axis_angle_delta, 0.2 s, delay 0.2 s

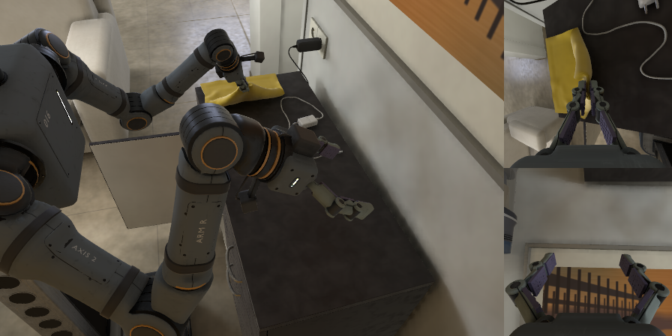R 598 -299 1265, 85 0 -53, 0 100 -1, 106. L 565 372 991, 35 39 -85, -4 -90 -43, 6. Camera 388 -619 1671, 13 67 -73, 98 -21 -1

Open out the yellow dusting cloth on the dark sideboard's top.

right position: 0.0 0.0 0.0; rotation: 0.20 -0.57 0.80 0.1
left position: -0.2 -5.7 -6.4; rotation: 0.29 0.76 0.59 2.2; gripper: 0.8
